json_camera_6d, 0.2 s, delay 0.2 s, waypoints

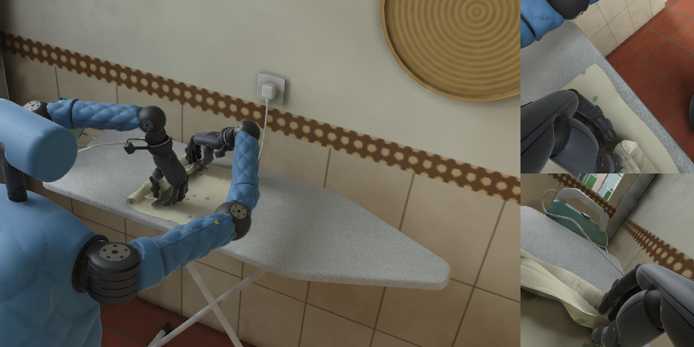R -186 -32 1842, -34 70 63, -71 -63 31, 17, tips 17 29 124, 25 62 125, 6 62 124, -14 62 121. L -261 63 1693, -35 70 63, -84 -53 13, 18, tips 17 -28 124, 25 -63 124, 6 -63 124, -14 -63 121. Camera 1930, 7 -82 -56
{"right": {"position": [-0.186, -0.032, 1.842], "rotation": [-0.612, 0.340, -0.714, -0.713, -0.627, 0.313], "gripper": 0.017, "thumb": [0.017, 0.029, 0.124], "index": [0.025, 0.062, 0.125], "middle": [0.006, 0.062, 0.124], "ring": [-0.014, 0.062, 0.121]}, "left": {"position": [-0.261, 0.063, 1.693], "rotation": [-0.424, 0.480, -0.768, -0.836, -0.534, 0.127], "gripper": 0.018, "thumb": [0.017, -0.028, 0.124], "index": [0.025, -0.063, 0.124], "middle": [0.006, -0.063, 0.124], "ring": [-0.014, -0.063, 0.121]}}

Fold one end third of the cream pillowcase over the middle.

{"right": {"position": [-0.161, -0.029, 1.831], "rotation": [-0.620, 0.359, -0.698, -0.741, -0.559, 0.371], "gripper": 0.023, "thumb": [0.017, 0.027, 0.123], "index": [0.025, 0.067, 0.124], "middle": [0.006, 0.067, 0.124], "ring": [-0.014, 0.067, 0.121]}, "left": {"position": [-0.236, 0.066, 1.683], "rotation": [-0.424, 0.479, -0.768, -0.867, -0.459, 0.192], "gripper": 0.024, "thumb": [0.017, -0.026, 0.124], "index": [0.025, -0.067, 0.124], "middle": [0.006, -0.066, 0.124], "ring": [-0.014, -0.067, 0.121]}}
